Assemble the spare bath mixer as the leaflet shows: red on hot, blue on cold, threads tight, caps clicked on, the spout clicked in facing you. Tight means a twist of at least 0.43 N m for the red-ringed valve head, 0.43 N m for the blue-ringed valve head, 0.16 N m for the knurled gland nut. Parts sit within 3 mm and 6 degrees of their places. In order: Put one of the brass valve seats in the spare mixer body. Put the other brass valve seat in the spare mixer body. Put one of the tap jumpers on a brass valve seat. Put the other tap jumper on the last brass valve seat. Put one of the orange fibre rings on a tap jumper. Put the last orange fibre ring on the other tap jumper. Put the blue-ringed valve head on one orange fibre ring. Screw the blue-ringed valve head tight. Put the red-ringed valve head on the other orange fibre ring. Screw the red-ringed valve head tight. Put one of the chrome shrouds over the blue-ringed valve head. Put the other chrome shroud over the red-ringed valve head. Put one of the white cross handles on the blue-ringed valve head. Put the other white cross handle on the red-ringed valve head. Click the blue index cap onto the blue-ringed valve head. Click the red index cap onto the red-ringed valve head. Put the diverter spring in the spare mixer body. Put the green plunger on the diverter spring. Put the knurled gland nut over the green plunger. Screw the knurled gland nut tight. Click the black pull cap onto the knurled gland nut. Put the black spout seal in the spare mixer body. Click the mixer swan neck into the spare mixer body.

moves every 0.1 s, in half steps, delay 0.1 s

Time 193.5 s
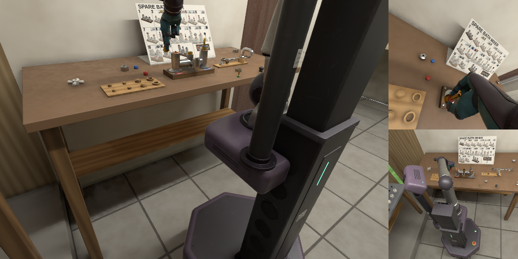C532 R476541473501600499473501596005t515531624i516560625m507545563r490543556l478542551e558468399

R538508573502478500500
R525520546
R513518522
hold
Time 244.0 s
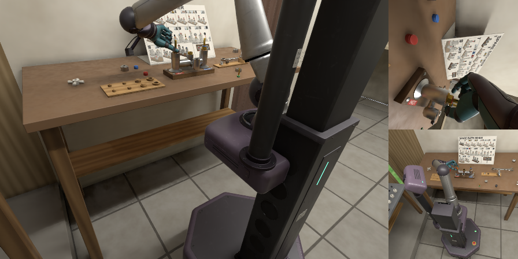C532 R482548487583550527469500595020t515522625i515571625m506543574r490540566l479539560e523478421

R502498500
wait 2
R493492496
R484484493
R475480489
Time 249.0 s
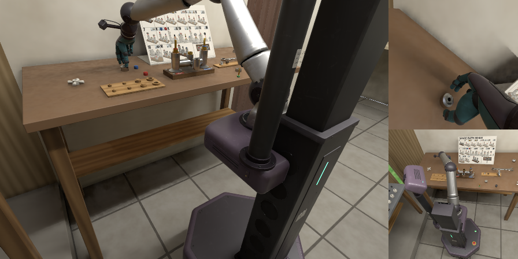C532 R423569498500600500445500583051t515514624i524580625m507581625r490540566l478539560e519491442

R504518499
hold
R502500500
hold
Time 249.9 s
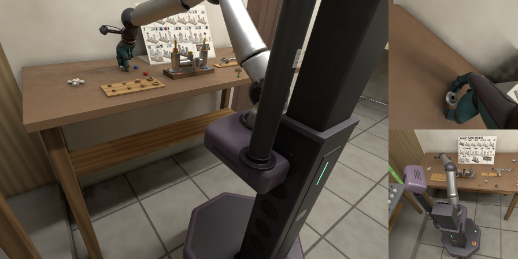C532 R423573498500600500445500583043t515517624i524576625m507576625r490540566l478539560e518491442

Rt500504500i500495500m500496501
Rt500504500i500495500m500496500
Rt500504500i500495500m500495500
Rt500504500i500495500m500495500
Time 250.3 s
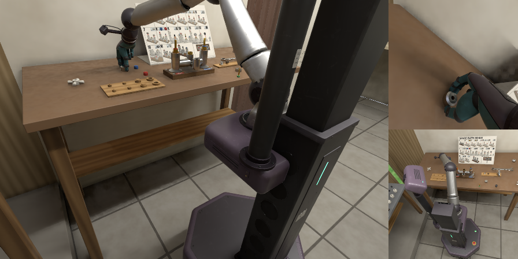C532 R423573498500600500445500583034t515522625i524570626m507572625r490540566l478539560e518491442

Rt499500500i500499500m500495500
Rt500499500m500495500
Rt500505499i500496499m500499499l500500499
Rt501514497i499493498m499497498r500500497l500500498
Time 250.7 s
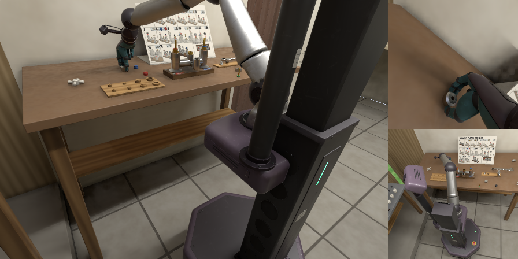C532 R423573498500600500445500583032t515521625i524569626m507567626r490540566l478539560e518491442

Rt501516496i499493498m499497498l501500497
Rt501514497m500495499r500500497
Ri499492499m500495499r500500497l501501497
Ri499492498r500500497
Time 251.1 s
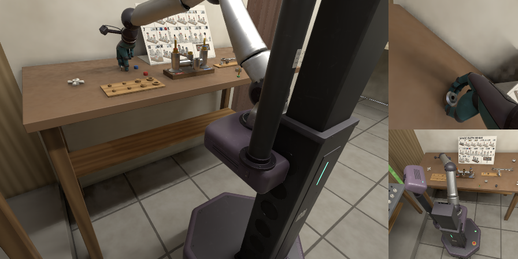C532 R423573498500600500445500583029t515524624i524568625m506568625r490540563l479539557e518491442

R502490500r500500497l501500498
R504482499t502513497m500494498r500500497l500500498
R506468501t502514497i499492498l500500498
R511452502r500501497l500500498
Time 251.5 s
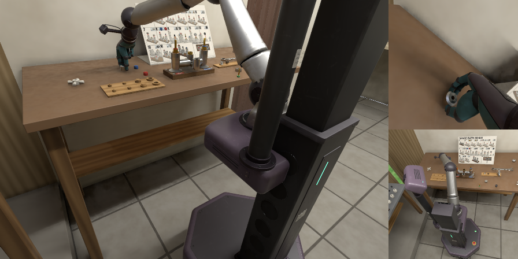C532 R423572498500600500445500583029t515524624i524568625m506567625r490540560l479540554e518491442

R521438501t501515497i499491498l500501498
R535426502
R554416504r499501499e555464489
R576412507t501516496l500501499
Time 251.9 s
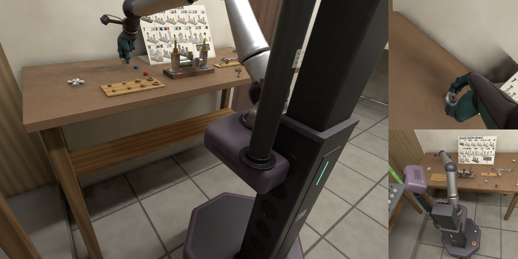C532 R426563499500600500445500583029t515524624i524568625m506567625r490541557l479541552e521488441

R599410510r500501499
R620410513t502516496i499490498m500493498r500501499
R639414515500498500500t502517496r500502499
R652418516m499493497
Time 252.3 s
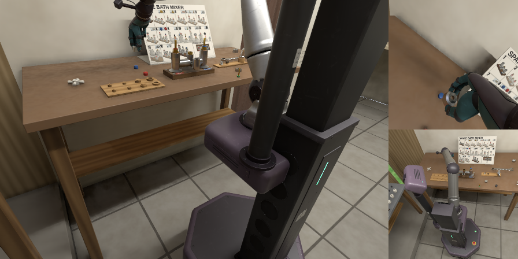C532 R442549500500600500445500583028t515524624i524568626m507567625r490542556l478542551e534481437

R662426516i498490497
R666432517
R670440518
R670448518500500498500
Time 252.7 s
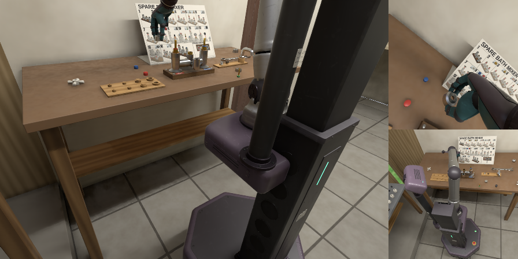C532 R467538503499600500444499583028t515524624i524568625m506567625r490543556l478542551e550473426

R672456517
R672464517
R664474517
R647484515500498500500
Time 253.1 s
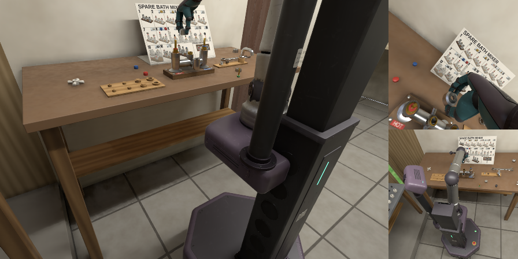C532 R494531506500600500444500583028t515524624i524568625m506567625r490543556l478542551e559469412

R620498511
R586508509
R555510506
R529508501
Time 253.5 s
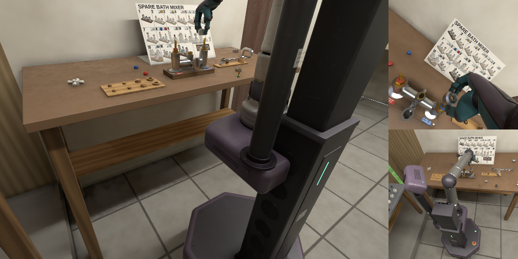C532 R512532508500600500443500582028t515524624i524568625m506567625r490543556l478542551e560468405

hold
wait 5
R500494498
hold
hold
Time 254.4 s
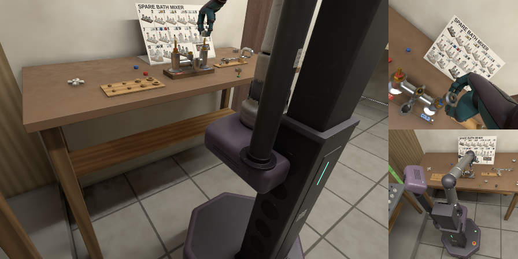C532 R514533509500600500443500582028t515524624i524568625m506567625r490543556l478542551e560468404

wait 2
R500498500m501494498
R500504498
R501508498
R501510498
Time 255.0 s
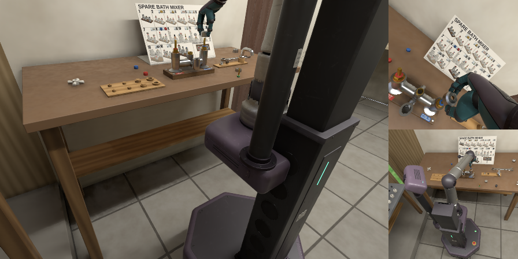C532 R514534508500600500443500582028t515524624i524568625m507567625r490543556l478542551e560468405

R502510500
R502510500
R502510500
R502510500
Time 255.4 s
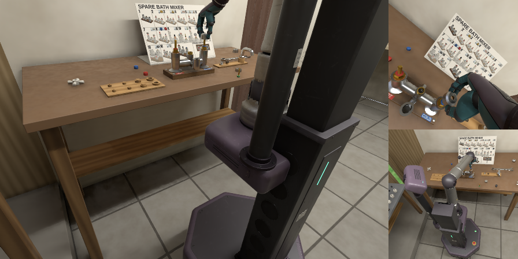C532 R514536508500600500443500582028t515524624i524568625m507567625r490543556l478542551e560468405

R501510498
R501512498
R501512498
R502510500
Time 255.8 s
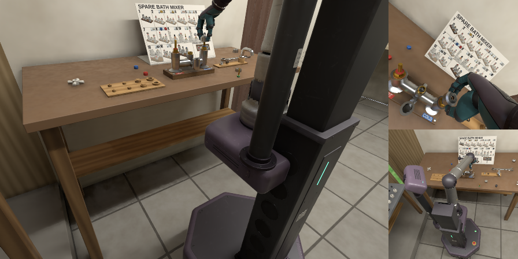C532 R514539508500600500443500582028t515524624i524568625m507567625r490543556l478542551e560468405

R502510500
R502510500
R502510500
R500510500
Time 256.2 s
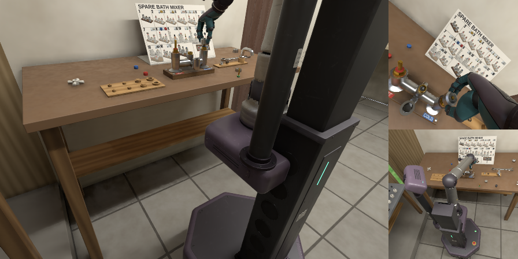C532 R514541508500600500443500582028t515524624i524568625m507567625r490543556l478542551e560468406

R500510498
R501510498
R501510498
R502510500
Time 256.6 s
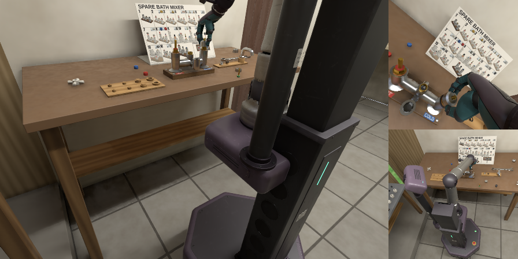C532 R514544508500600500443500582028t515524624i524568625m507567625r490543556l478542551e560468407

R502512500
R502510500
R500508498
R500504500
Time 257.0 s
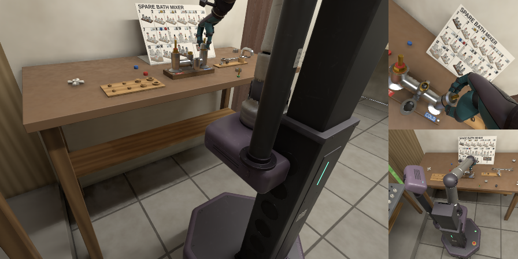C532 R514546508500600500443500582028t515524624i524568625m507567625r490543556l478542551e560468408

hold
R502500500
R501500498
R501500498
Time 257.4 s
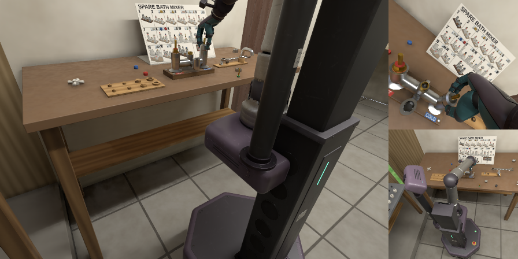C532 R514547509500600500443500582028t515524624i524568625m507567625r490543556l478542551e560469408

R501500498
R502500500
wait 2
R501496498t502513497i499492498m499496499
R501494498t500505499i500497499m500499499
Rt500499500i500501500m500501500
Rt500497500i500503500m501503500
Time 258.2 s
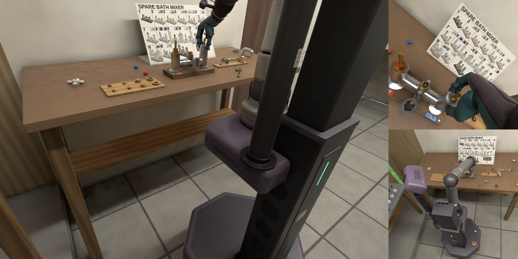C532 R514548508500600500443500582029t515523624i524568625m506568625r490543556l478542551e560469408

R500494500t500495500i500505500m500505500
R500492500t500493500i500508500m500508500r500498504l501498502
R500484500t500496500i500506500r500499503l501498505
R502472500i500503500r500498507l500499504
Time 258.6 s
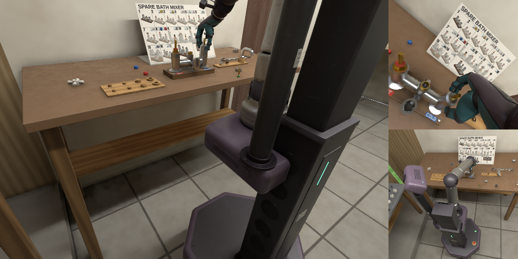C532 R514548508500600500443500582039t515518624i524574625m507573625r490543557l478541551e560469408

R501458498r500500504l500499503
R501446498m499500500r500500504
R501446498t500501500r500500502l500500502
R502454500r500500502l500500502
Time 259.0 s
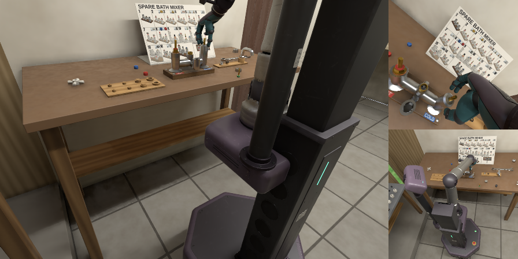C532 R514543508500600500443500582045t515517624i524577625m507577625r490541563l478539556e560468407

R502468500r500500502
Rl501500502
Rr500499501
Rr500499501
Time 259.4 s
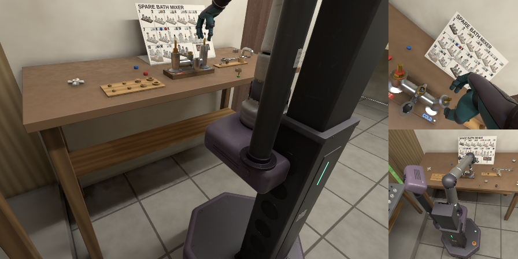C532 R514538508500600500443500582044t515517624i524577625m506577625r490541565l478539558e560468405

Rl500500501
hold
B500499500
B503492500
B509480500
B516465500
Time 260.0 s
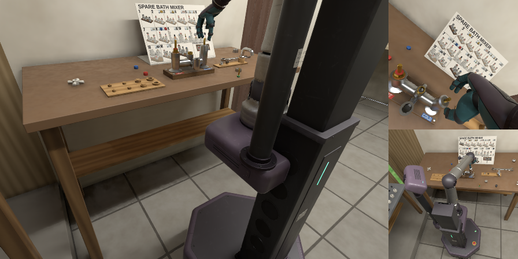C532 R514537509500600500443500582044t515517624i524577625m506577625r490540566l479539560e560468406

B521454500
B524448501
B524448501
B522452500
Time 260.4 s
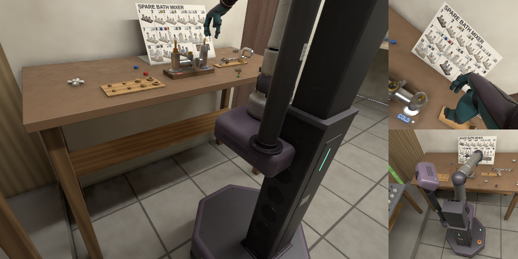C532 R525537526500600500443500582044t515517624i524577625m506577625r490540566l479539560e570468423

B517461500
B511474500
B505488500
hold
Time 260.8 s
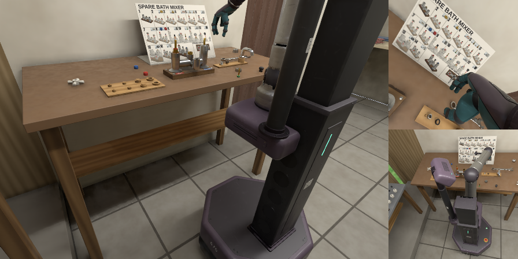C532 R535537543500600500443500582044t515517624i524577625m506577625r490540566l479539560e581468439

hold
hold
hold
hold
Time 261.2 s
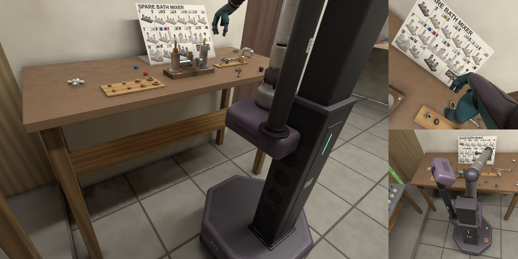C532 R535537542500600500443500582044t515517624i524577625m506577625r490540566l479539560e580468439

hold
R507490511500502500500t500496500i500503500m500504500
R515482527500504500500
R530480559500508500500
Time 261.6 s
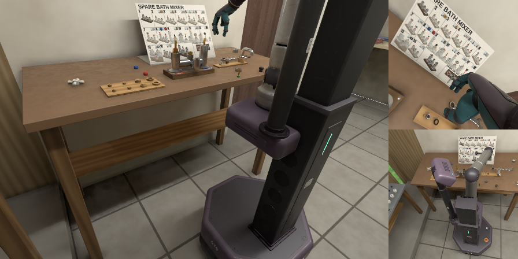C532 R535537543500600500444500583047t515516624i524578625m506579625r490540566l479539560e581468439

R546482590500512500500
R561490621500518500500
R570498642500520500500
R577506655500522500500
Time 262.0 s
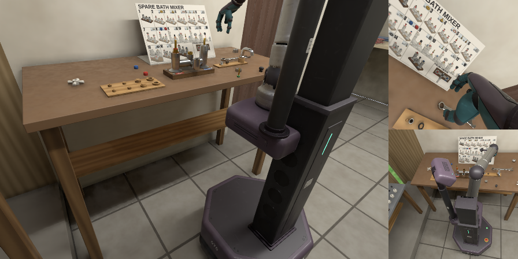C532 R543535560500600500451500587051t515514624i524580625m506581625r490540566l479539560e584471454

R578514658500522500500
R578520660502524500500
R578528658502524500500
R578538656502524500500
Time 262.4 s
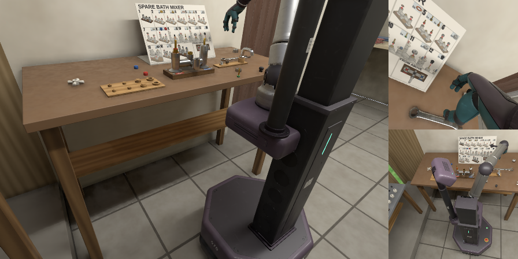C532 R554538583500600499460501592051t515514624i524580625m506581625r490540566l479539560e586477470

R575546653502522500500
R574558649502522500500
R570568642502520500500
R559578622502518500500
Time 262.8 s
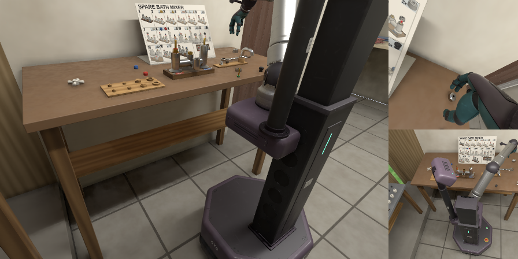C532 R566546607500600499472501596051t515514624i524580625m506581625r490540566l479539560e586491491

R547582596502514500500
R531576563502510500500
R516562535
R508538515
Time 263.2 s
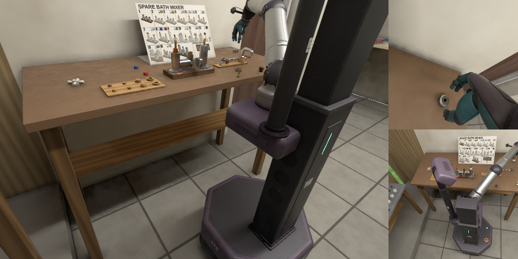C532 R573559622500600499479501598051t515514624i524580625m506581625r490540566l479539560e585510507

hold
hold
hold
hold
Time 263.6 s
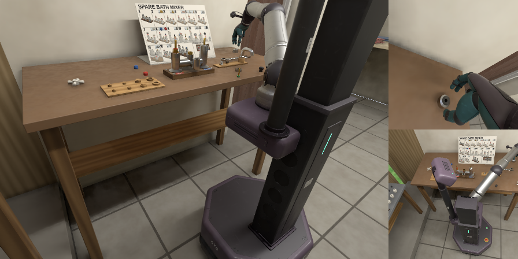C532 R573563624500600500480500598051t515514624i524580625m506581625r490540566l479539560e586513509

hold
hold
hold
R499496496
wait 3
R500514500
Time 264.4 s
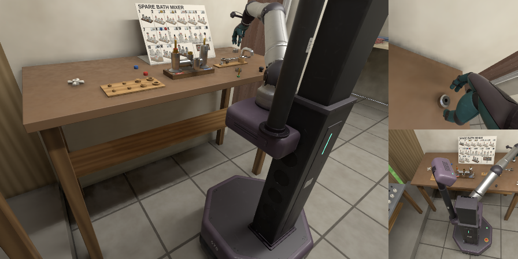C532 R573562624500600500480500598051t515514624i524580625m506581625r490540566l479539560e586513509

R502530501
R502546501
R502548501502500500500
R502540500
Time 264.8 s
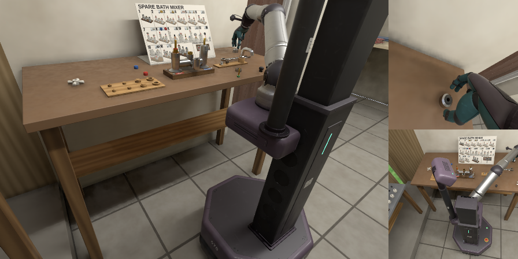C532 R574569624500600500480500598051t515514624i524580625m506581625r490540566l479539560e586514509

R500530498
R500516498
hold
hold
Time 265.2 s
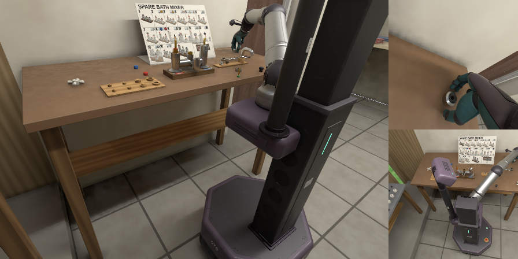C532 R574573624500600500480500598051t515514624i524580625m506581625r490540566l479539560e587514509

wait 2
Rt500506500i500495500m500495500
hold
Ri500495500
Rt500504500i500495500m500496500
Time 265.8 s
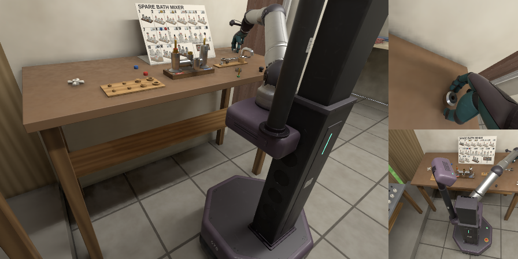C532 R574573624500600500480500598044t515518624i524576625m506577625r490540566l479539560e587514509

Rt500504500i500495500m500496500
Rt500504500i500495500m500496500
Rt500504500i500495500m500496500
Rt500504500i500495500m500496500
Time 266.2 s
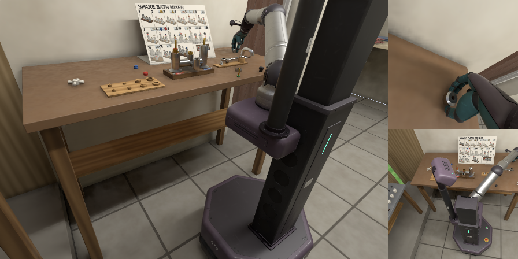C532 R574573624500600500480500598033t515522624i524570625m506572625r490540566l479539560e587514509

Rt500499500i500499500m500496500
Rm500496501
Rm500496500
Rt501505499i499497499m500500499
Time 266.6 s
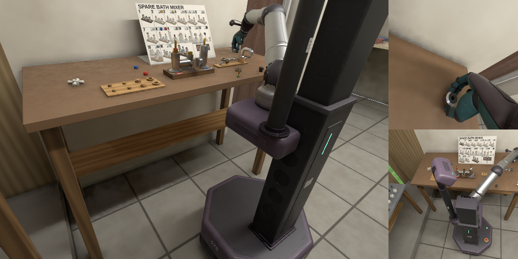C532 R574573624500600500480500598032t515521625i524569626m506568625r490540566l479539560e587514509

Rt501512498i499494499m500498499r500500498l500500498
Rt501515497i499493498m500497498r500500497l501500497
Rm500495498
Ri499492498r500500497l501501497
R500492498r500500497
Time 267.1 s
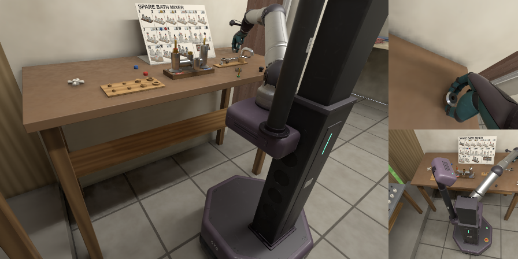C532 R574573624500600500480500598029t515524624i524568625m506568625r490540563l479539557e587514509

R499482496l500500498
R496468493r500500497l500500498
R492454485
R483442473500498500500r500501497l500501498
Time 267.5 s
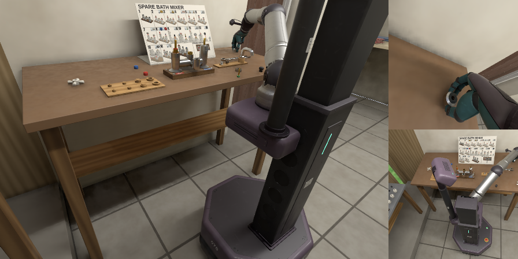C532 R574572624500600500480500598029t515524624i524568625m506567625r490540560l479540555e586514509

R474434459500496500500
R464428443
R452426425500494500500r500501498l500501498
R439426407500492500500e494406421
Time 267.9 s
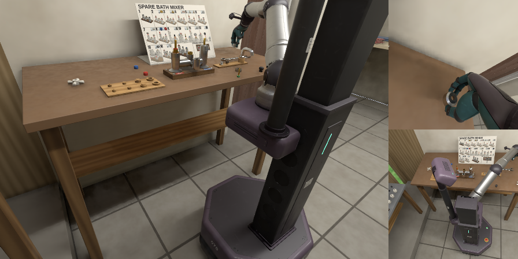C532 R570563619500600500478500598029t515524624i524568625m506567625r490541558l479541553e586506504

R429428389500490500500
R420430375500490500500t501513497r499501499
R413434366498490500500t502515496i499491498m500494498
R408438359498488500500t502517496m500493498r499501500
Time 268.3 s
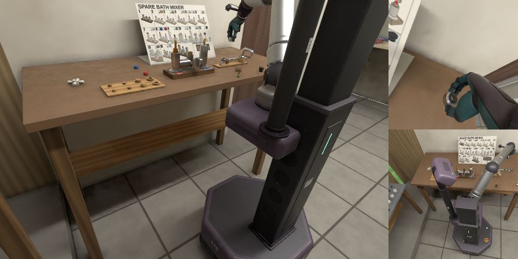C532 R560552604500600501474499597028t515524624i524568625m506567625r490542556l478542551e584490490

R407444357498488500500t502517496i498490498r500501500
R405448356500488500500
R406452353500488500500
R406456353500488500500
